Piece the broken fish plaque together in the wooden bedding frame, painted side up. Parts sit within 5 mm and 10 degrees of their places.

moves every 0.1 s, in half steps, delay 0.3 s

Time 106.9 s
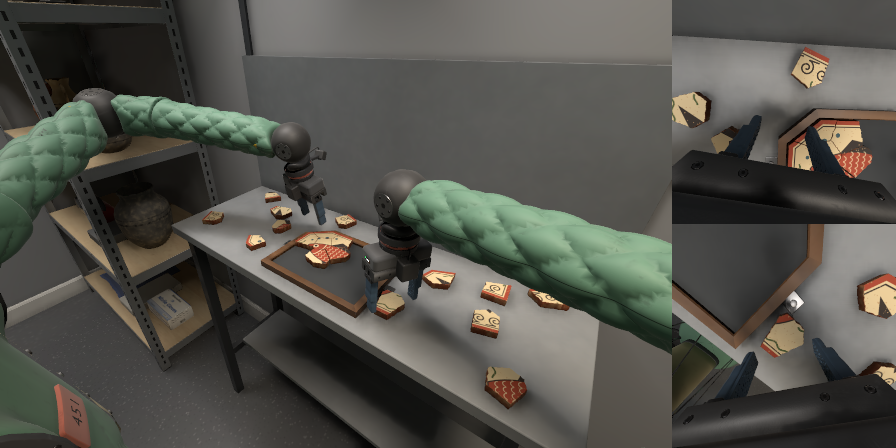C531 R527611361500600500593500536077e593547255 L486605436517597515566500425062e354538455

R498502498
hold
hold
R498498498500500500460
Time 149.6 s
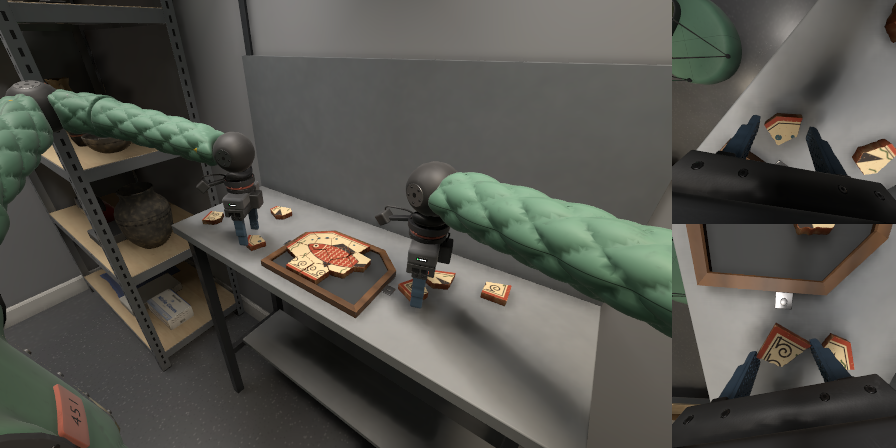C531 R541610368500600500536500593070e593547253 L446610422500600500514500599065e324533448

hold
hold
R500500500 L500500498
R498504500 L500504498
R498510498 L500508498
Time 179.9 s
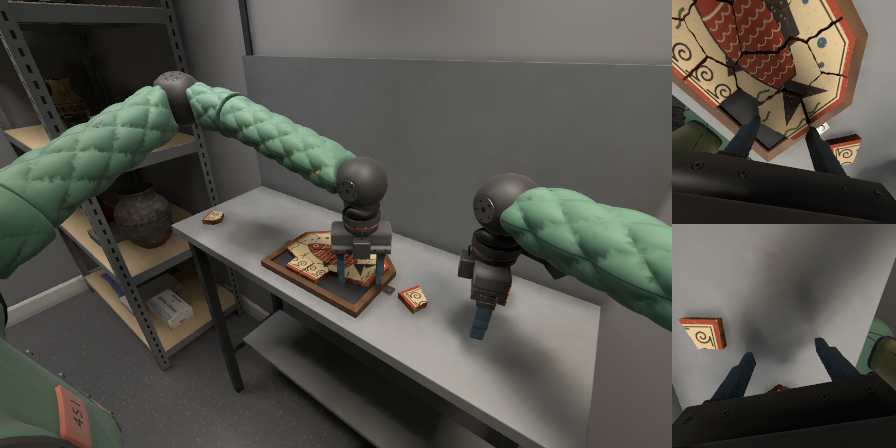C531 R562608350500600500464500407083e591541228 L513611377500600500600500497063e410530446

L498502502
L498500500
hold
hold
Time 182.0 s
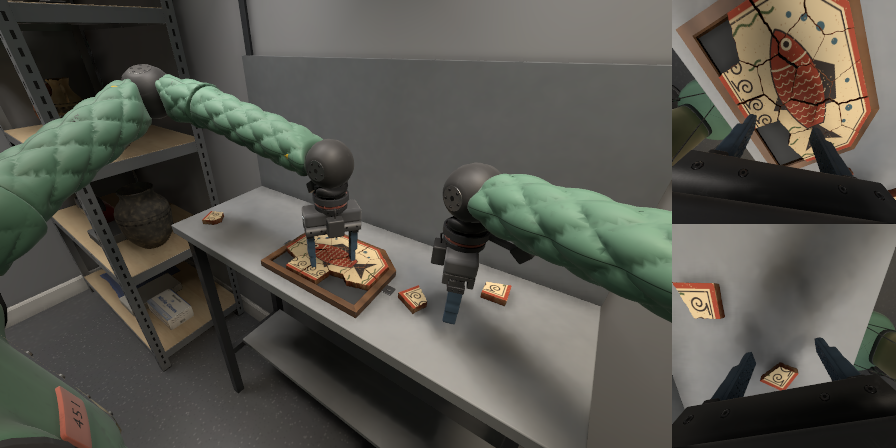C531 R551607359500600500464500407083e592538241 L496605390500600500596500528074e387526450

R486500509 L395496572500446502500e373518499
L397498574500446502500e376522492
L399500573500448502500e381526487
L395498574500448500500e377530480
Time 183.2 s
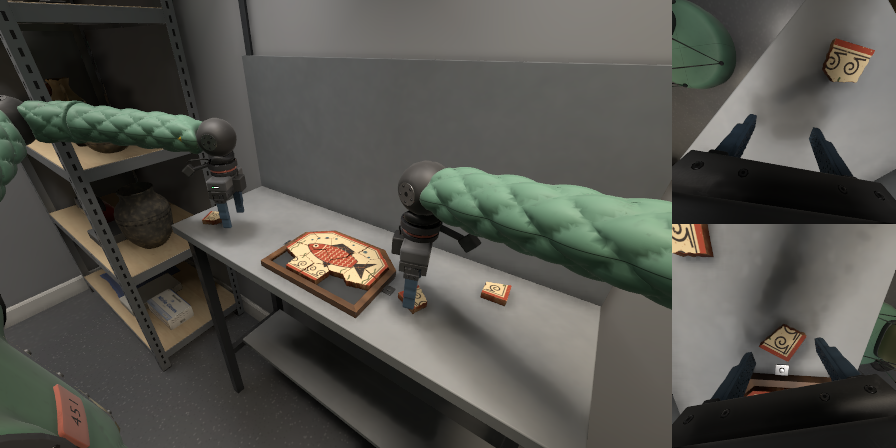C531 R538610369500600500464500407083e591536256 L433606437501600499513501599074e303541441

L448510536500474502500e467518481
L472504521502484502500e488508492
L488498509e502504502
L498496500500498500500
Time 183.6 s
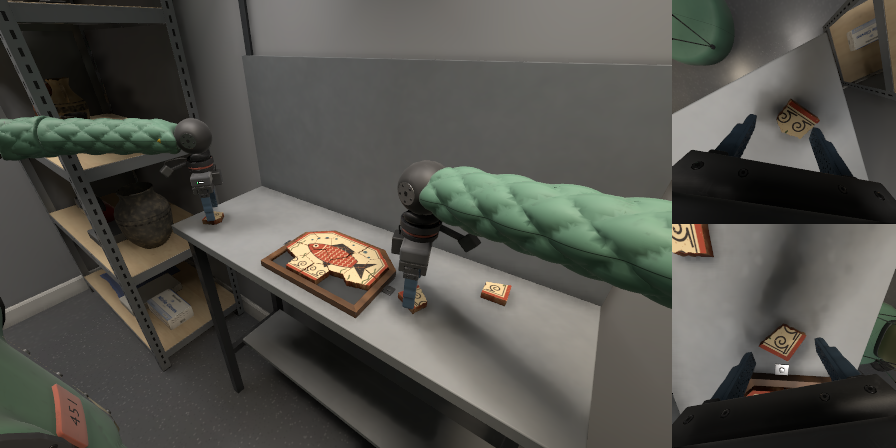C531 R538610369500600500464500407083e591536256 L412609452501600500477501597074e286550432

hold
hold
hold
hold
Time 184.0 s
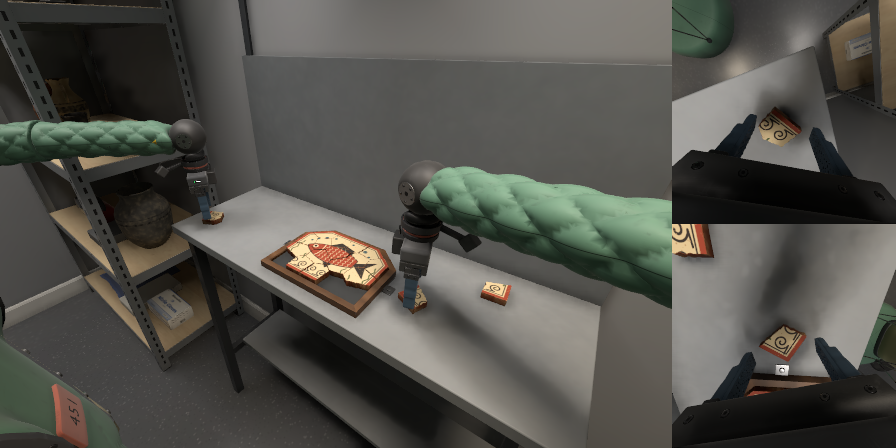C531 R538610369500600500464500407083e591536256 L407610456500600500467500594074e283552430

hold
R501498496 L501496496
R503498495 L503496495
R503498495
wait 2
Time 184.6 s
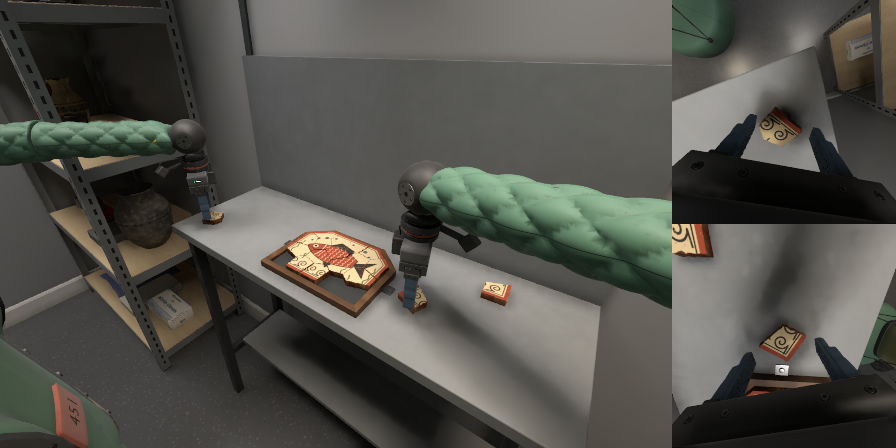C531 R538610369500600500464500407083e591536256 L407610456500600500467500594074e283552430

R500502498
R500506498
R500510498
R500512498
R501514496
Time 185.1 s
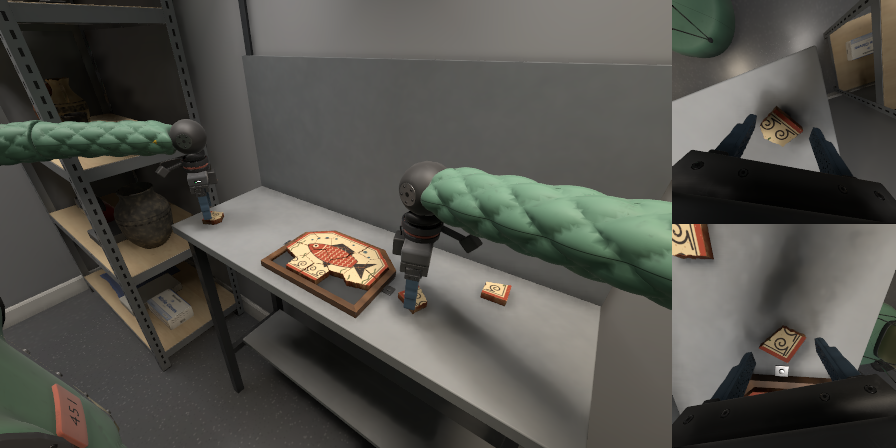C531 R539610369500600500464500407083e591536256 L407610456500600500467500594074e283552431

R501512496
R500508498
R500504498
hold
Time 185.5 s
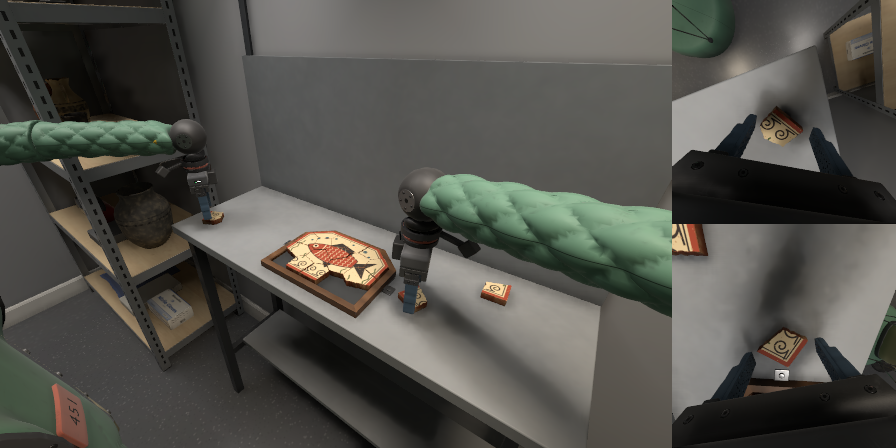C531 R538613369500600500464500407083e592537256 L407610456500600500467501594074e283552431

hold
hold
R500498498502500500460
R500498498502500500460
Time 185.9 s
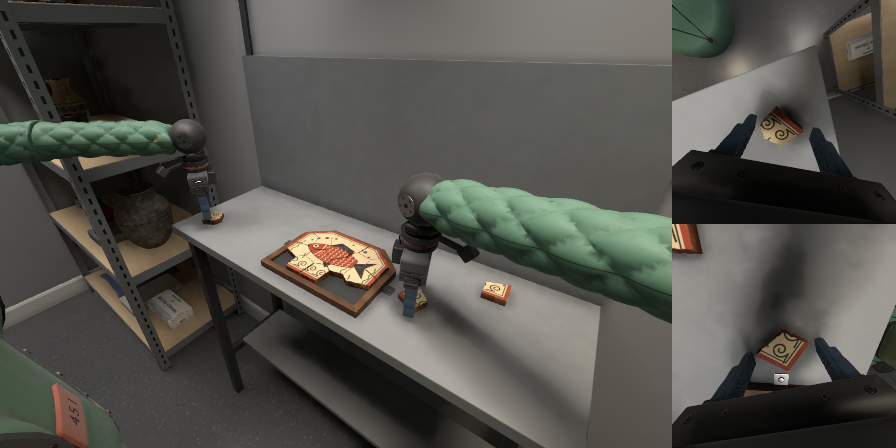C531 R538615369500600500464500407083e592538256 L407610456500600500467501594074e283552431

R502498498500500500460
R502498498500500500460
R500498498500500500490
R500498498500500502490
R500492498500500502490
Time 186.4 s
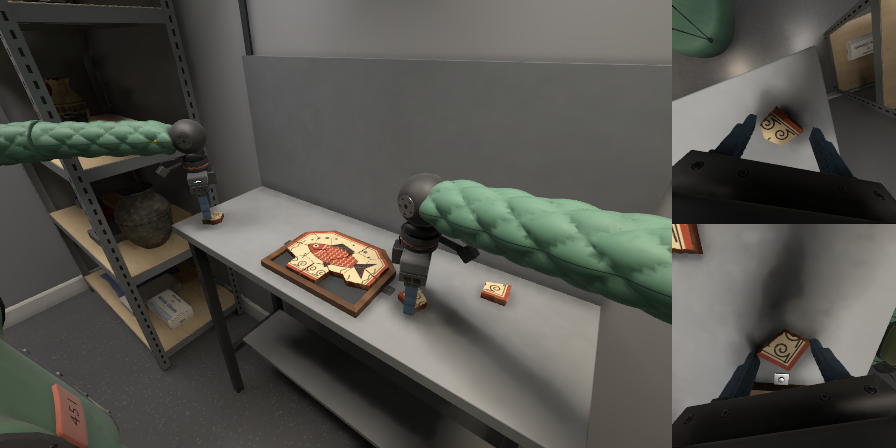C531 R539615369500600500464500407070e592538256 L407610456500600500467500594074e283552431

R500484498
R500468498e495484507
R500452498
R484450503500498500500
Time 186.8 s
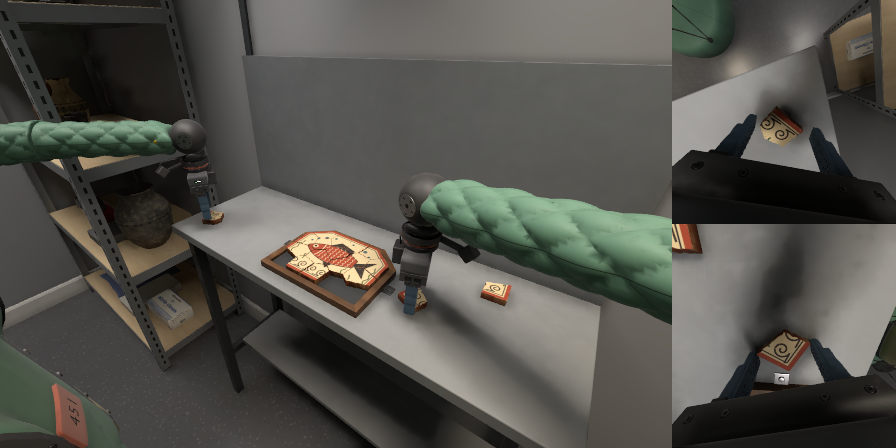C531 R538615369500600500464500407070e592538256 L407610456500600500467501594074e283552431

R464460514500494500500
R435476529500488500500
R409488540500482500500e482478594
R392496548500478500500e475478612
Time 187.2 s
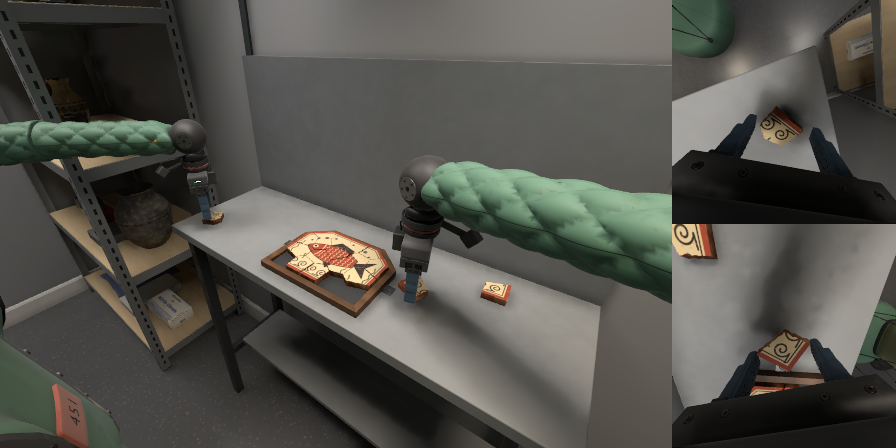C531 R537606369500600500465500406070e591534256 L407610456500600500467500594074e283552431

R386496549500478500500e470484617
R384498550500478500500e465490620
R388498549500478502500e457490620
R390500549502478502500
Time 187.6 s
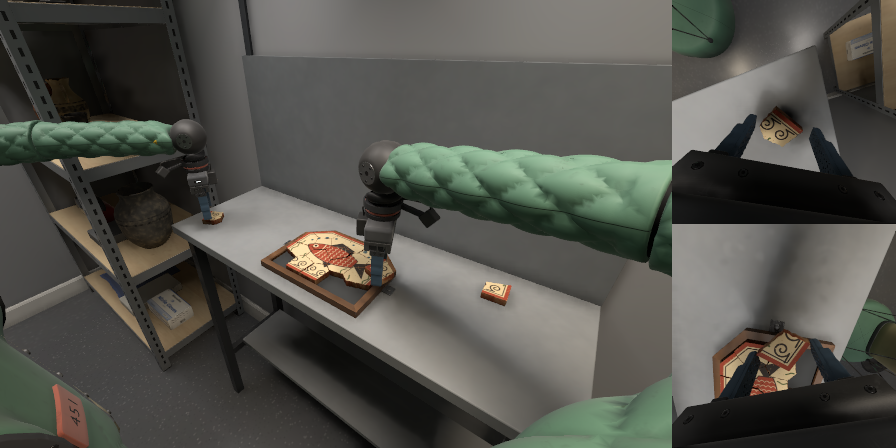C531 R519603378500600500477500403070e587529273 L407610456500600500467501594074e283552431

R388502549502478502500
R388508549502478500500
R399512545500480500500e441508607
R415512535500484502500e449506585
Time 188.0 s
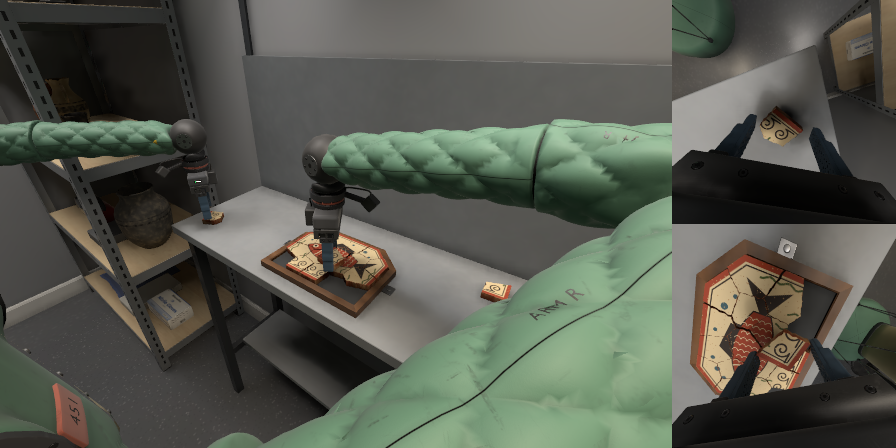C531 R495604390500600500493500400070e579526298 L407610456500600500467500594074e283552431

R442506523502488502500e464510559
R468502511
R487500505
R498500500500498500500
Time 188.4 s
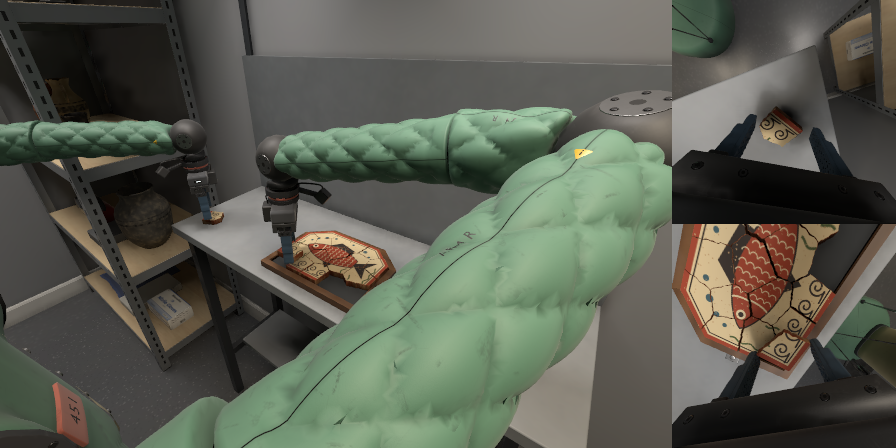C531 R473607400500600499508499400070e567526320 L407610456500600500467501594074e283552431

hold
hold
hold
hold
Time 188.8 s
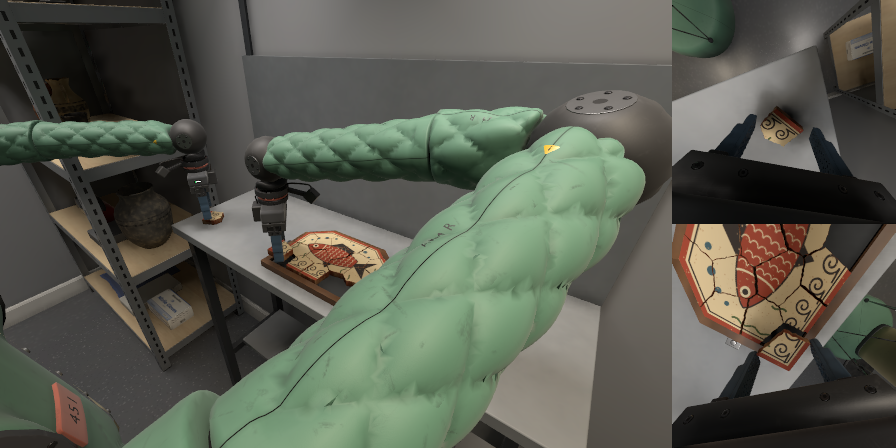C531 R468607402500600500511500401070e564526324 L407610456500600500467500594074e283552431

R501498496 L502500498
R499502496 L502504498
R500508498 L499508496
R500512498 L499512496
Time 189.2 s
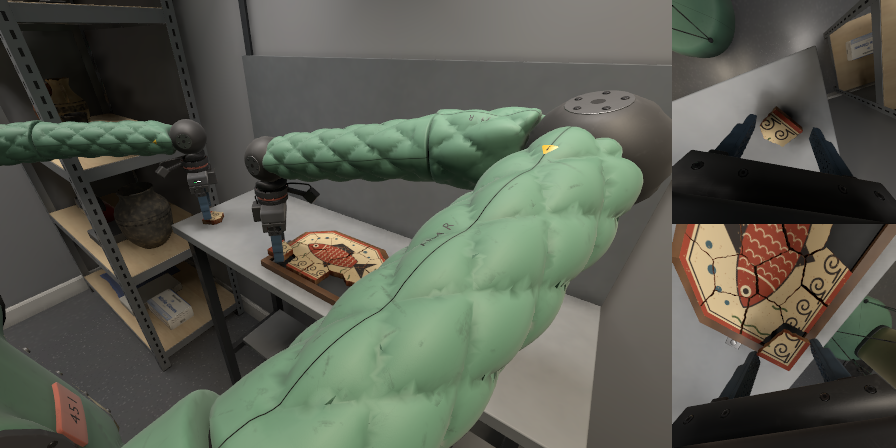C531 R468608402500600500511500401070e564526324 L407610456500600500467500594074e283552431

R500510498 L500512498
R502508498 L502510498
R502504498 L502506498
R502502498 L500504498
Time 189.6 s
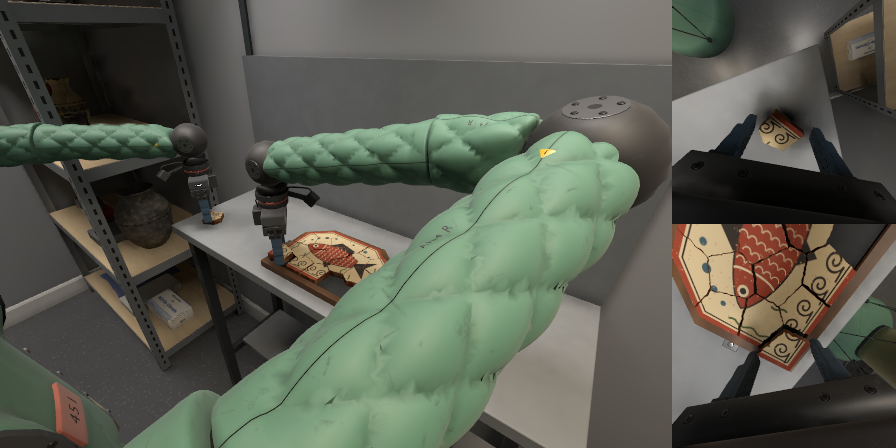C531 R468610402500600500511500401070e564528324 L407613456500600500467501594074e283552431

R503500497
R508502498
R506502499
R502502498
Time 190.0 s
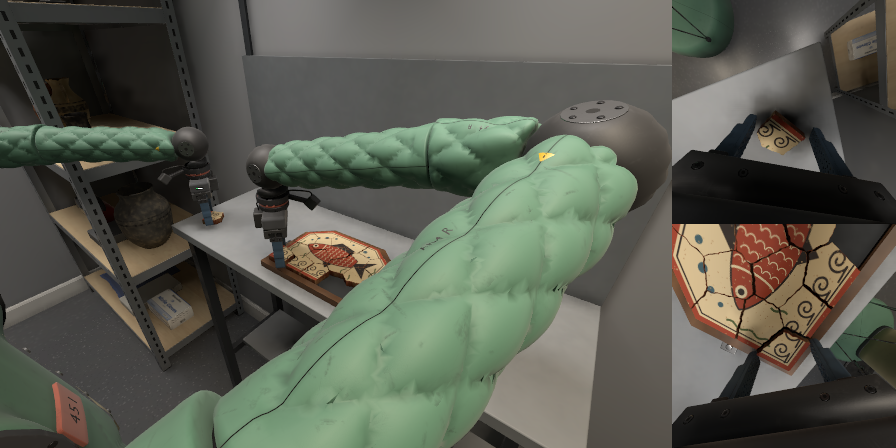C531 R468611402500600500511500401070e565529325 L407615456500600500467500594074e284553431

R500502498
R497502497
hold
L501496496
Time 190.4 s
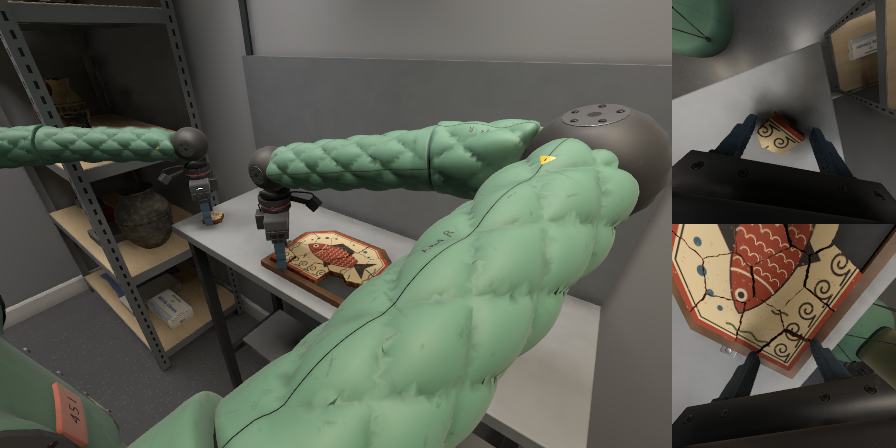C531 R469612402500600500511500401070e565529324 L407615456500600500467500594074e283553431

hold
hold
R502500498500500500510 L500496498500500500460
R502500498500500500506 L500496498500500500460
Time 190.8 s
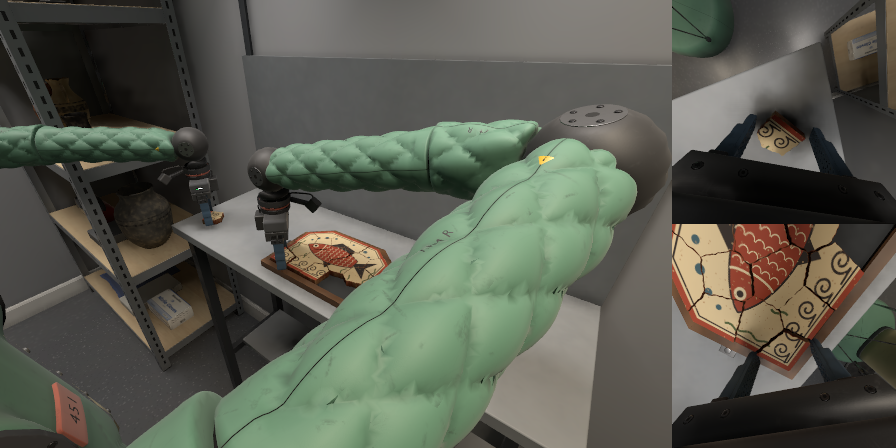C531 R469613402500600500511500401070e565530325 L407615456500600500467500594074e283553431

L500498498500500500460
L502498498500500500460
R500498498 L502496498502500500490
R500492498 L502488498502500500490
R500484498 L500476498500500500490
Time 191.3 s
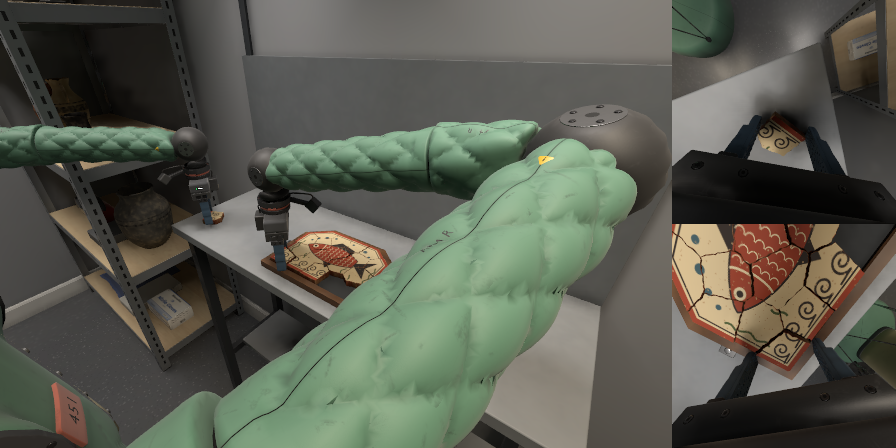C531 R469613402500600500511500401076e565530325 L407615456500600499467501594062e283553431

R502472498 L501458496
R507464494500498500500 L504446491500498500500
R528468490500488500500 L522452477500492502500e526470515
R553478482500476500507e528504461 L543464462500486502500
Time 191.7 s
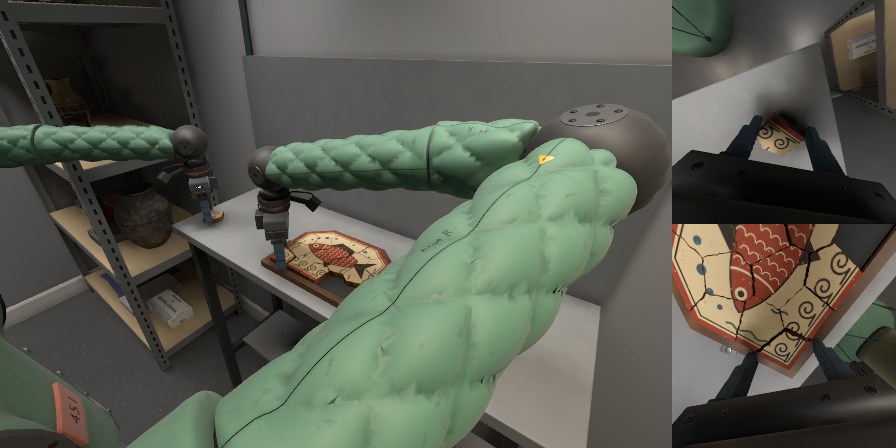C531 R469612402500600500511500401076e565529324 L407613456501600500467500594060e283553431

R587488475500464500500e548516436 L571478440500478500500
R608494468500456500500e555526423 L586490424500470500500
R617498464500450500500e557532412 L594496414500468500500
R619498466500448500500e550530411 L595496412500466500500
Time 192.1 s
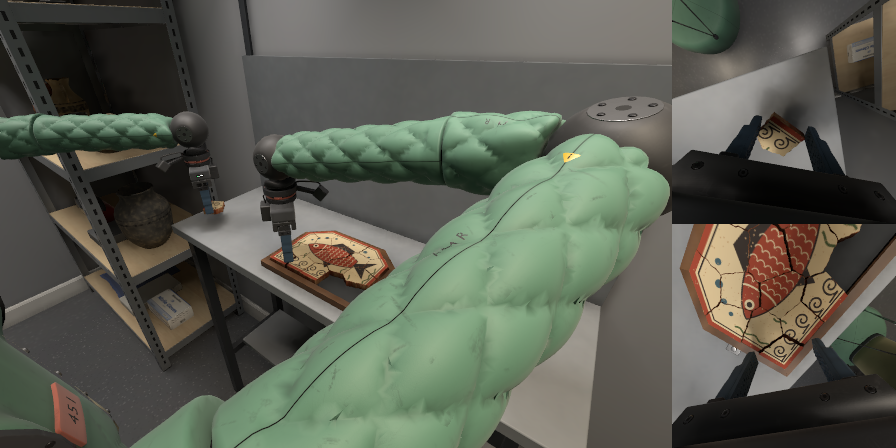C531 R475606400500600500520500402076e569527318 L412604452500600500462500592060e288547433

R619496466500448500500e544530413 L594498414500466498500
R619496466500448498500e540530413 L594496414500466498500
R621498465500448498500e535534417 L596496414500466498500
R619498466500450500500e529530418 L594496414500468500500
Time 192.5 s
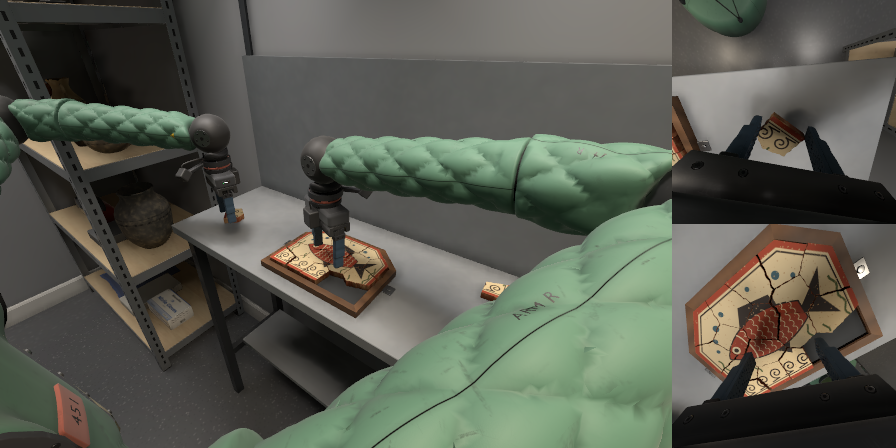C531 R496606394500600500549501413083e581532298 L429603437500600500444499583060e306537442

R621498465500448500500e525528419 L595496412500468500500
R619498466500448498500e522526422 L596496414500468498500
R619498466500450498500e517528429 L596498414500466498500
R619498466500448498500e514526431 L596498414500466498500
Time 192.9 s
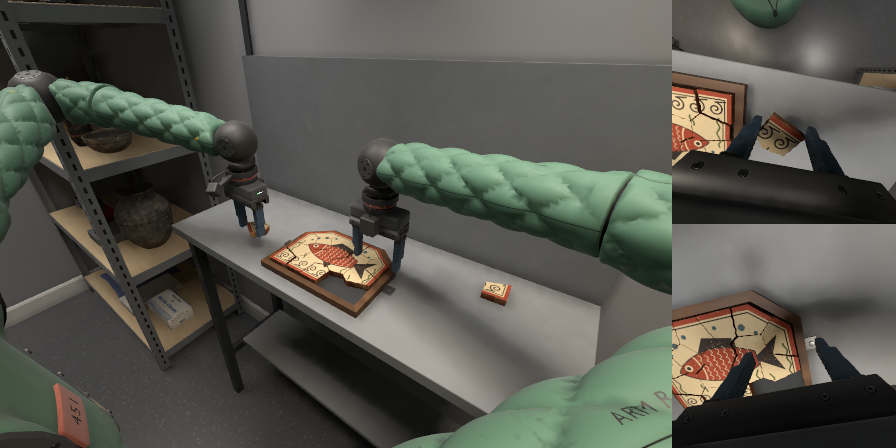C531 R522606387500600500579500438083e589538277 L449603418500600500425500566060e332526448

R619502466500448500500e510524441 L596500414500466498500
R617506466500448500500e508524443 L592506416500466498500
R610510470502452498500e505524458 L587510422500470500500
R596512473502458498500e504526464 L577512430500474498500
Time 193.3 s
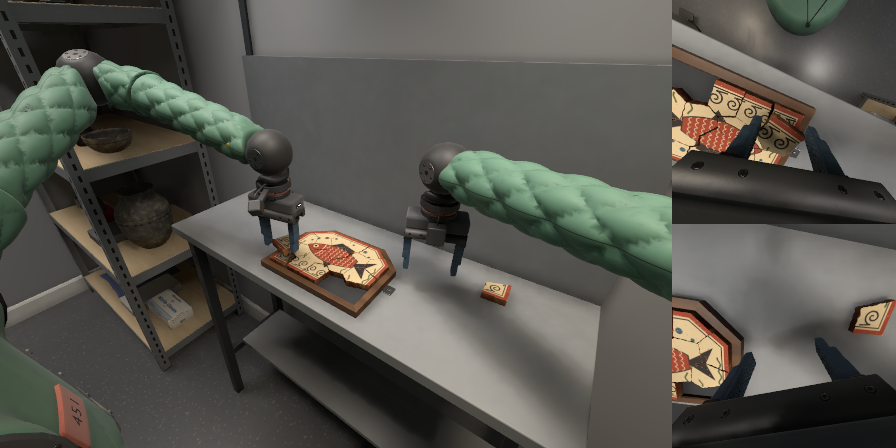C531 R552606379500600500597500477083e592543260 L473603397500600500410500543060e362517449

R569510481500468498500e502516483 L556508449500480498500
R545506488500478498500 L534506468500486498500
R518498496500490498500 L513500487500492498500
R504496499 L503498495
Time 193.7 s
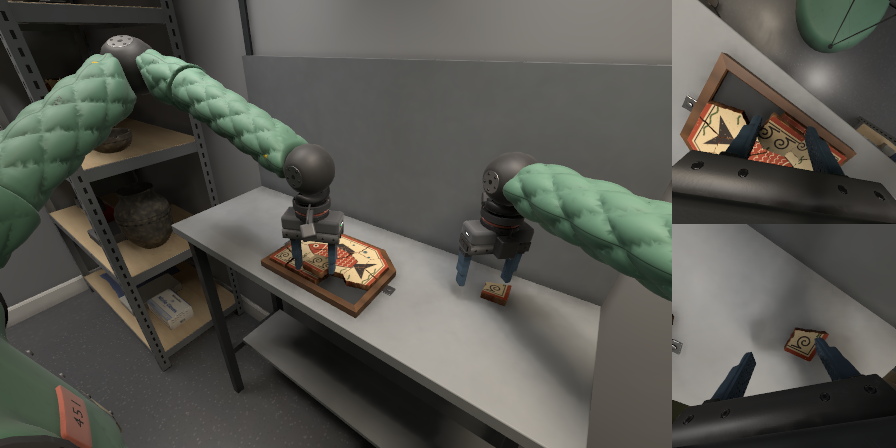C531 R574608373499600500600501509083e594548247 L490605382499600500403499523060e390512444

R500496500
L498498498
hold
hold
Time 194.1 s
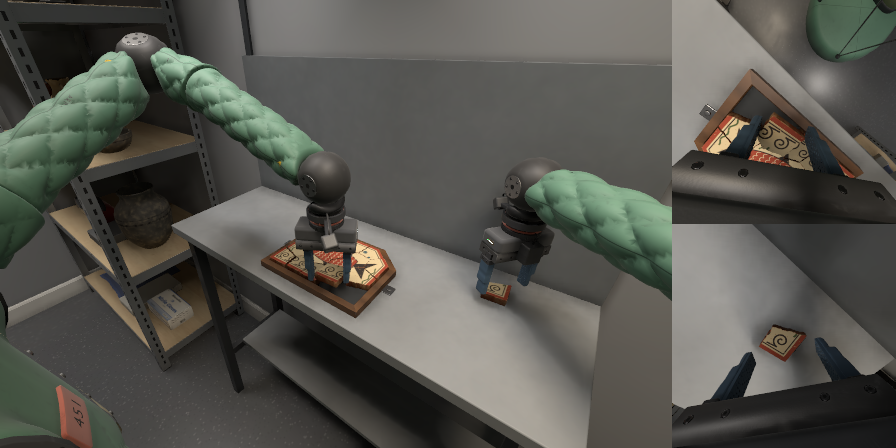C531 R583610371500600500597500523083e594548245 L497607376500600500401500514060e398511442

hold
hold
R494496501 L496498501
R492494502 L493498504
hold
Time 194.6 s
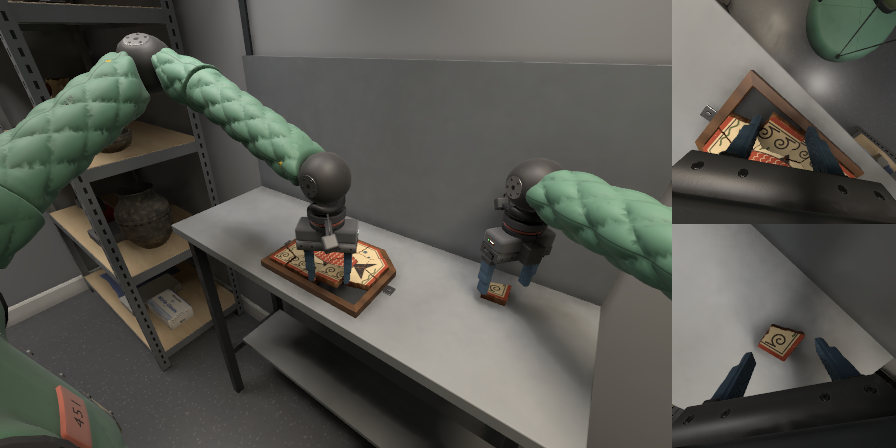C531 R583610370500600500598500522083e594548244 L497607375500600500401500514060e398511442

R496496501
hold
hold
R498500500 L497498497500504500500
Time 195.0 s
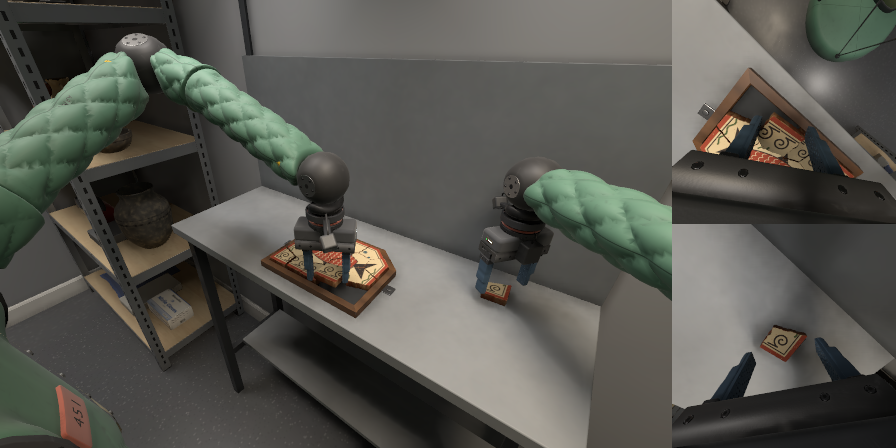C531 R582610371500600500597500522083e594548245 L497607376500600500401500514060e397511443

R498502500 L495500495500506500500
R498508500 L495504497
R496512499 L498504498
R496514499 L498506498
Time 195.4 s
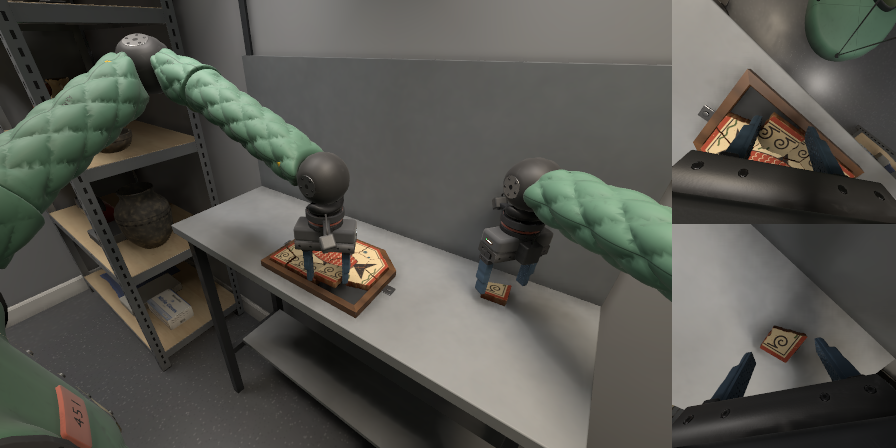C531 R582610371500600500597500522083e594548245 L497607376500600500401500516060e397511443

R498512498 L498506500
R498508500 L500504502
R498502500 L503504503500498500500
L500504502
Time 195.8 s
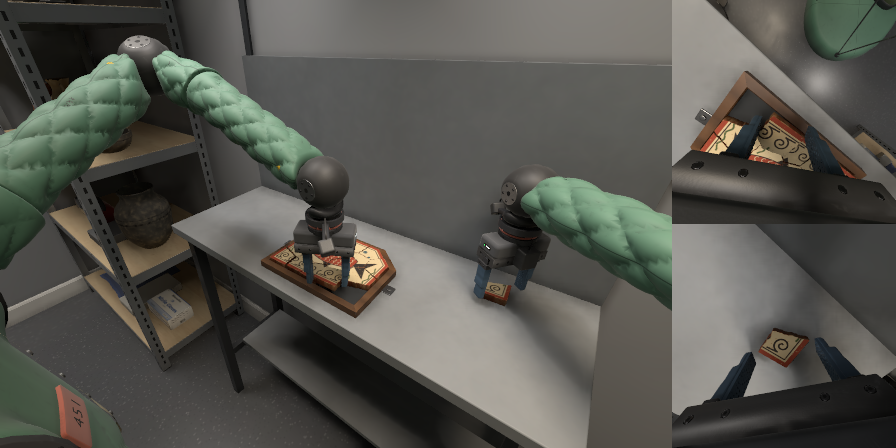C531 R582614371500600500597500522083e594550245 L496609375500600500401500517060e398512443

R498498498 L498504500500498498500
hold
L496500499500500500500
L497502503500502500500
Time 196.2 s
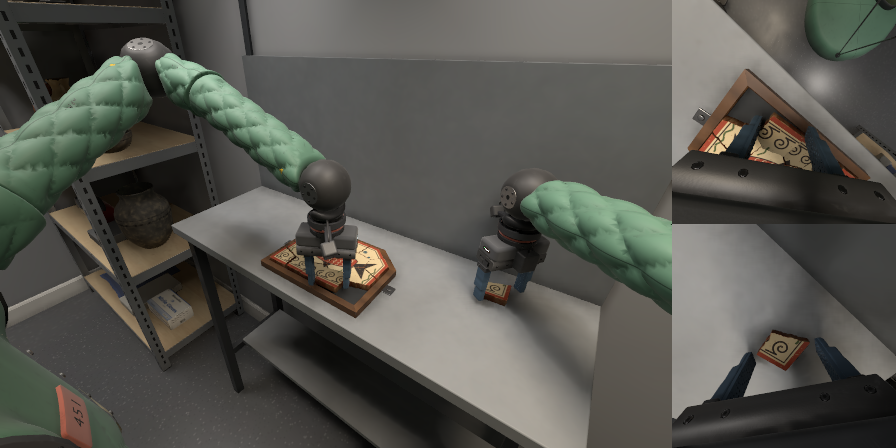C531 R582615371500600500597500522083e594550245 L497611376500600500401500516060e399513443

L495504505500504500500
L495506505
L497508503
L497510503500502498500
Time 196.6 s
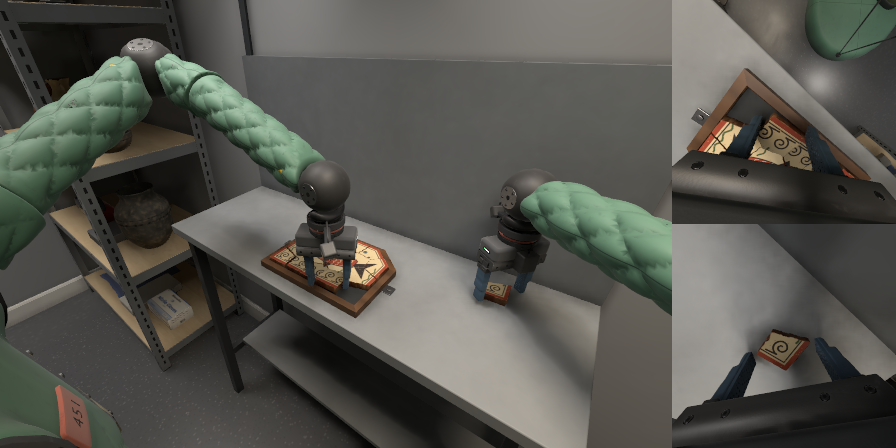C531 R582615371500600500597500522083e594551245 L497611376500600500401500516060e399513443

L496512501500504498500
hold
hold
hold
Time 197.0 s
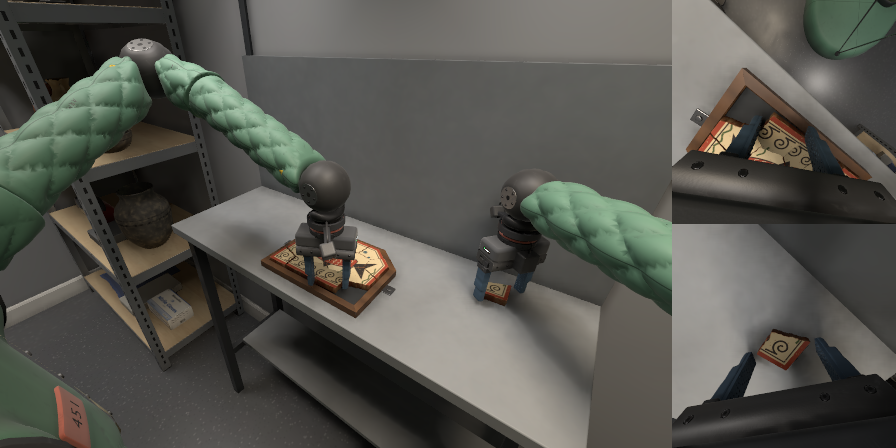C531 R582615371500600500597500522083e594551245 L497611376499600500402499518060e399514443

hold
L496502501
L497494503
L497494503500504498500
L497494503500506498500
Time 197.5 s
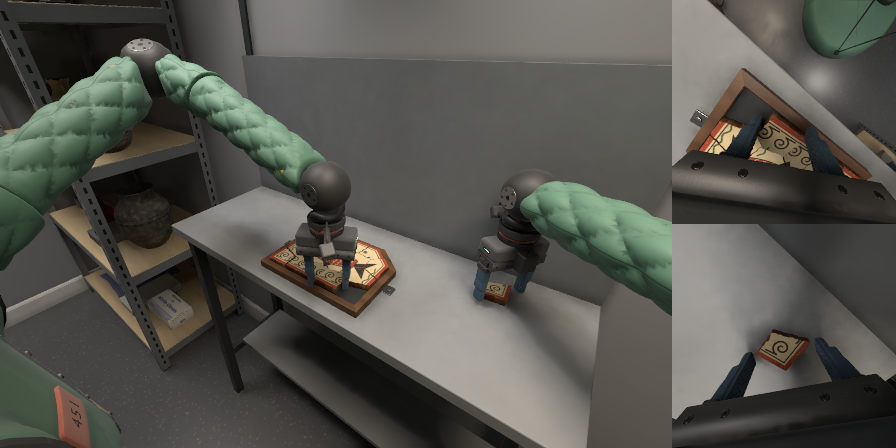C531 R582615371500600500597500522083e594551245 L497611376499600501402499519060e399514443

L496496501500504500500
hold
L495496497
L495496495
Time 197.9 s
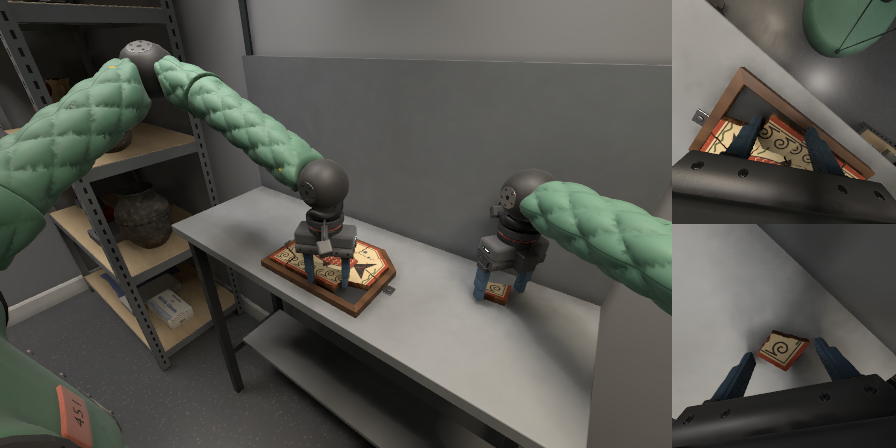C531 R582615371500600500597500522083e594551245 L496611377500600500402500521060e397514444

hold
hold
L498500498
L498504498
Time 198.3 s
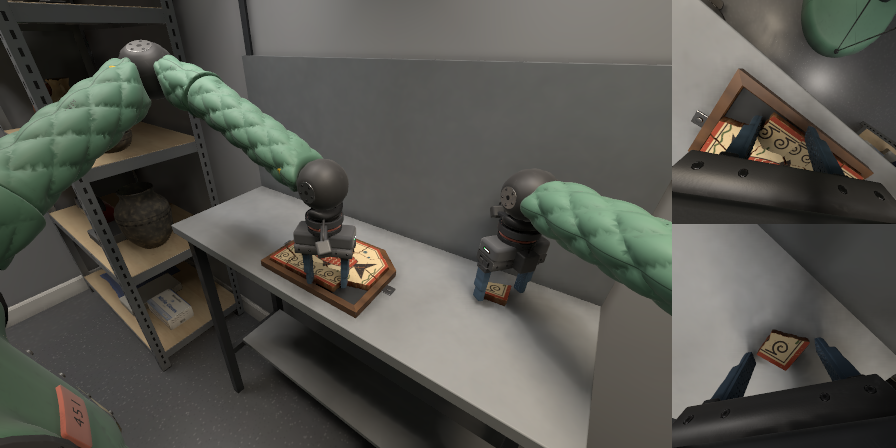C531 R582615371500600500597500522083e594551245 L496611377500600500402500522060e397514444

L498504500
L499504504
L499506504
L498508502
L498510502
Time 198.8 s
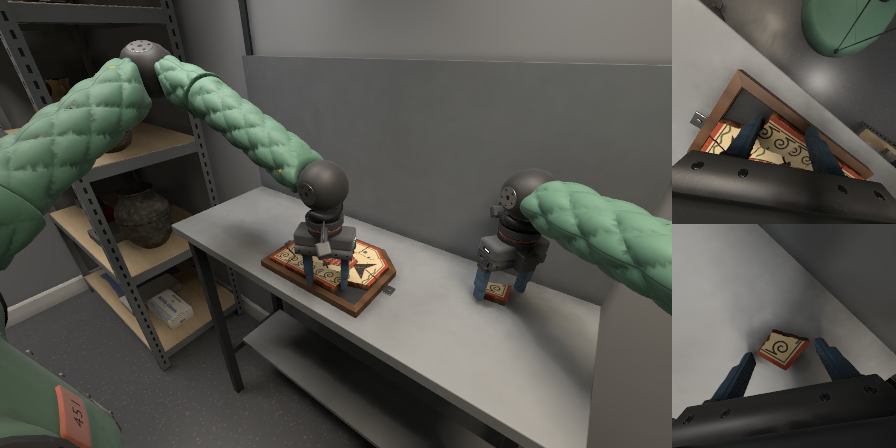C531 R582615371500600500597500522083e594550245 L496611376500600500402500522060e398514444

L498512500
hold
hold
L500502500497498497500
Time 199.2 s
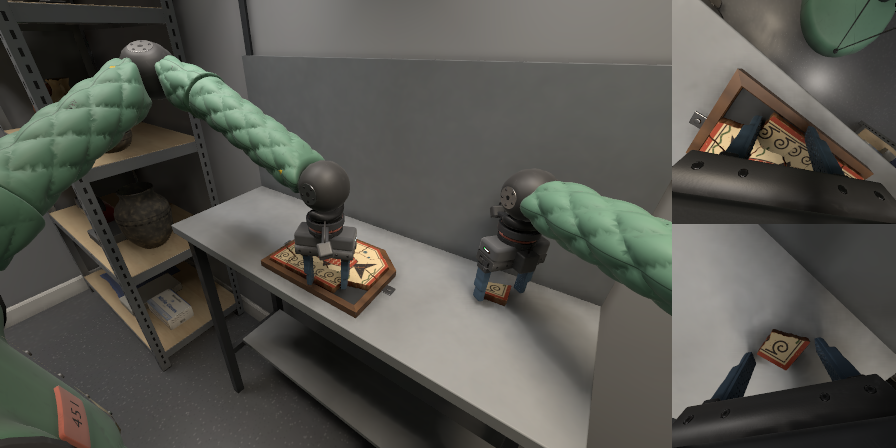C531 R582615371500600500597500522083e594551245 L496611377499600500402499521060e398514444

L500494500499496496500
L500494502499500496500
L498494502500504498500
hold
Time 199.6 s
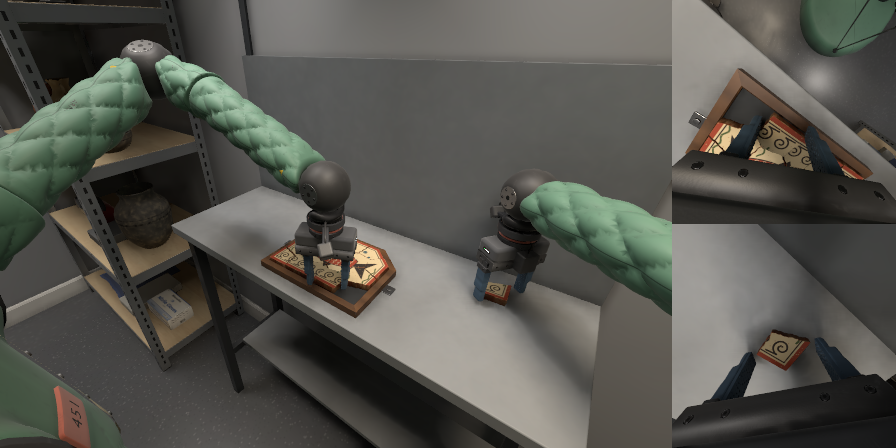C531 R582615371500600500597500522083e594551245 L496611377498600500402498521060e398514444

hold
L495496497
L493498495
hold
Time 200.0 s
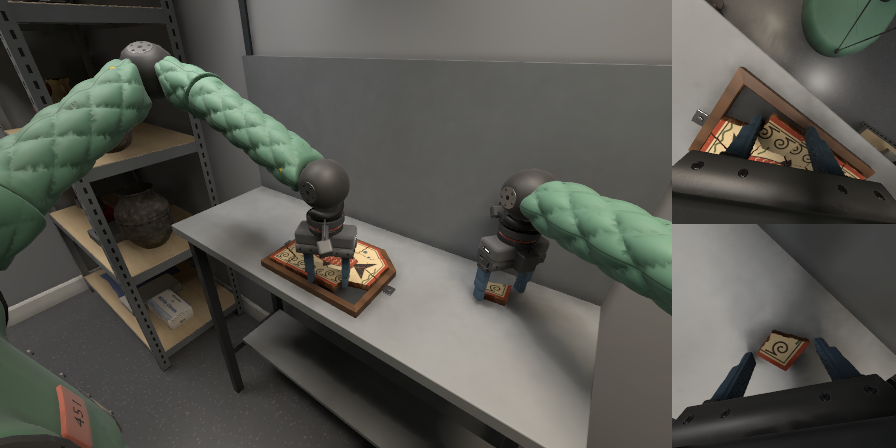C531 R582615371500600500597500522083e594551245 L497611377500600500402500522060e397515444

hold
L498500498
L498502498
L500504500
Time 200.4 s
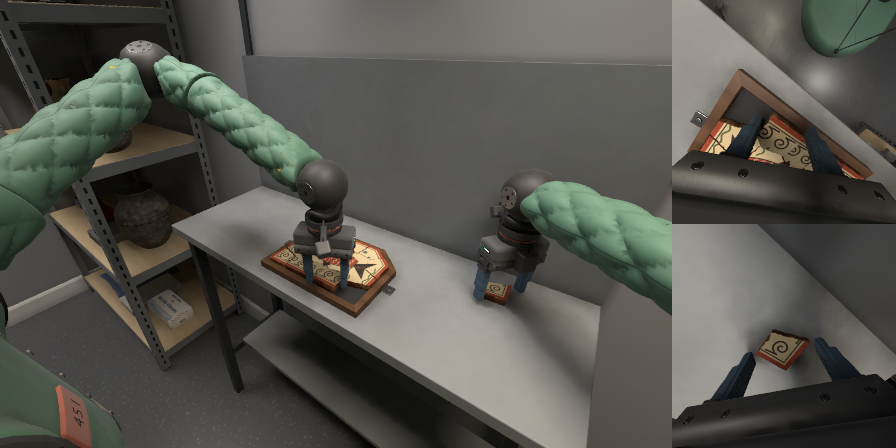C531 R582615371500600500597500522083e594551245 L496611377500600500402500522060e397514444

L501502504
L498502502
L498502500
L498502500
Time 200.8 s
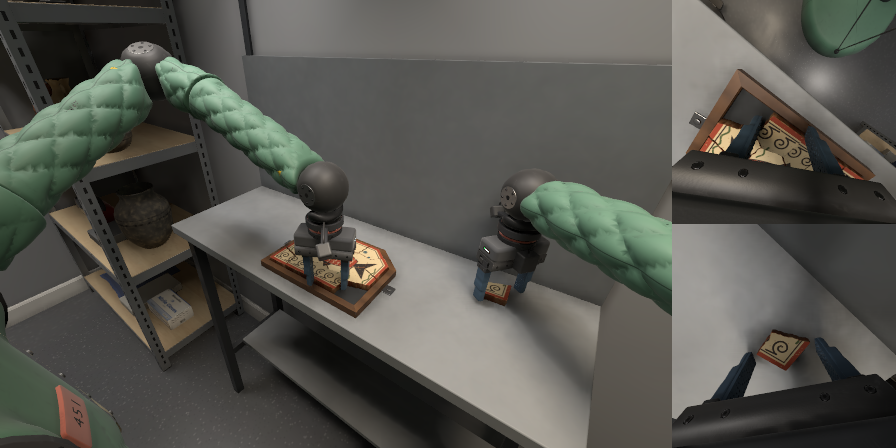C531 R582615371500600500597500522083e594551245 L496612377500600500402500522060e398515444

L498502498
hold
hold
hold
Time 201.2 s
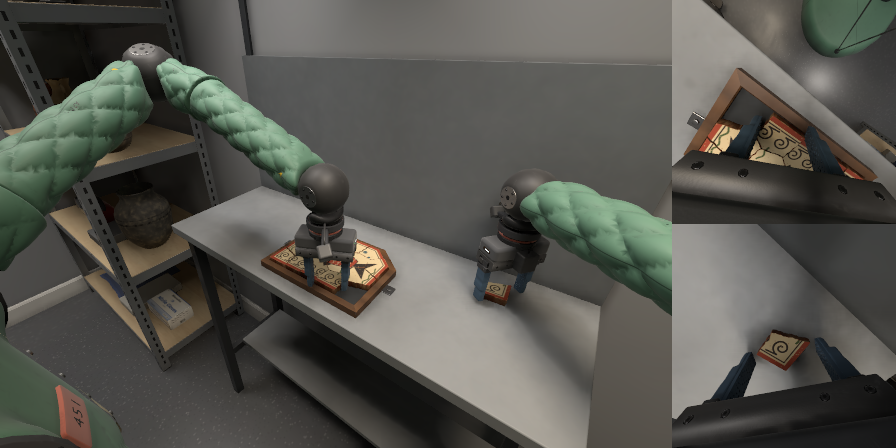C531 R582615371500600500597500522083e594551245 L496613377500600500402500521060e398516444

R498496500500498500460 L498500500500500500510
R498496500500498500460 L498500500500500500506
R496496501500500500460
R496496499500500500460
R498496498500500500490
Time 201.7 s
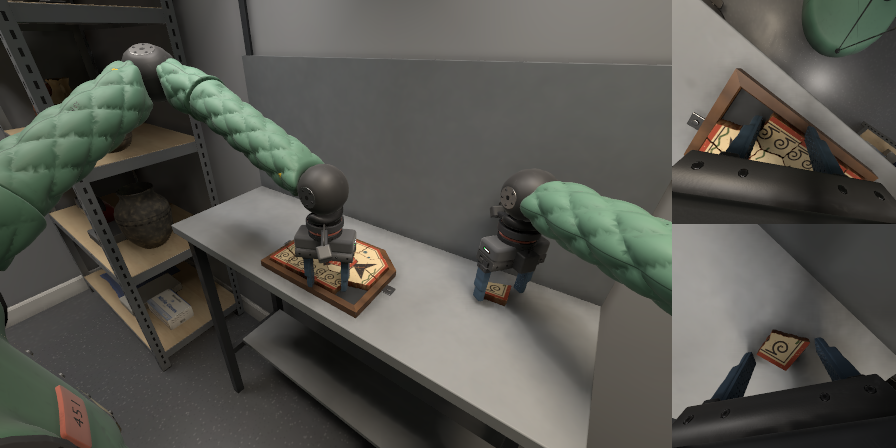C531 R582615371500600500597500523083e594551245 L496613377500600500402500521065e398516444

R498496498500500500490
R498492500500500500490 L498488498
R498482500 L498468498
R496466499 L496438501e486476493
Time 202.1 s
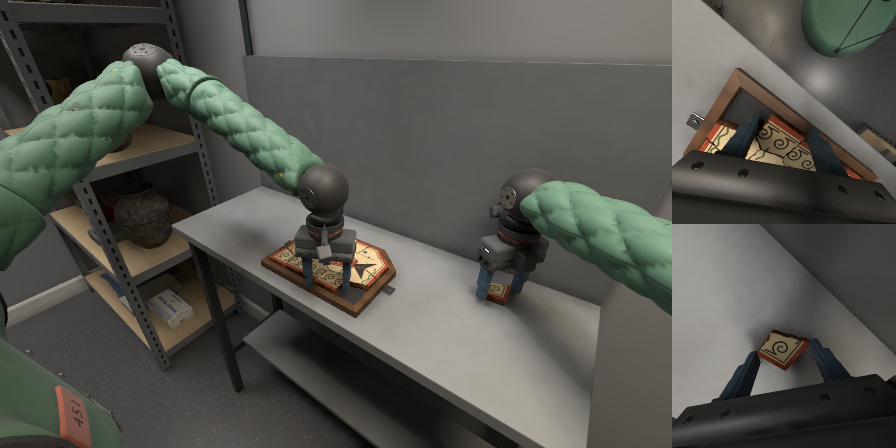C531 R582615371500600500597500523070e594551245 L496613377500600500402500521066e398516444

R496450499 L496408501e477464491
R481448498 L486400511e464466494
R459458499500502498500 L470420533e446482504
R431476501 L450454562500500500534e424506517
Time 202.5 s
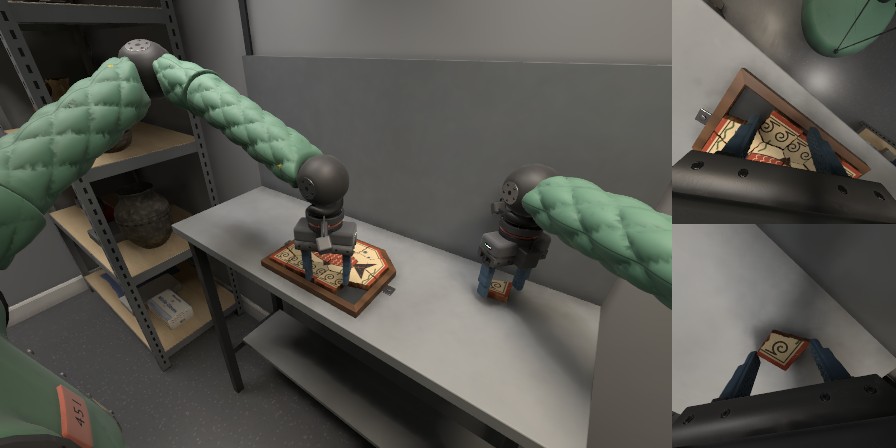C531 R582613371499600500597501523070e594550245 L496609377500600500402500521066e396512443

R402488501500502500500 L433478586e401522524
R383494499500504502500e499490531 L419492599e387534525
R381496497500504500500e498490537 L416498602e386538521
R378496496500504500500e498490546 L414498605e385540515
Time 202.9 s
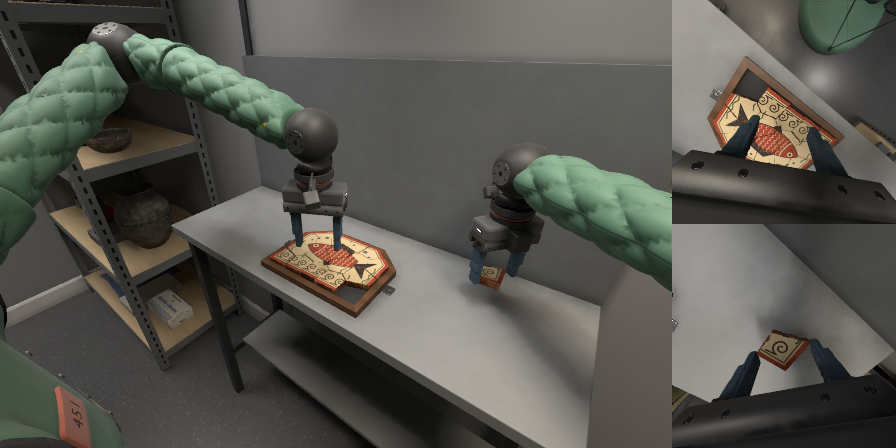C531 R574604371500600500598500522070e593546246 L491590384500600500402500522066e382507444

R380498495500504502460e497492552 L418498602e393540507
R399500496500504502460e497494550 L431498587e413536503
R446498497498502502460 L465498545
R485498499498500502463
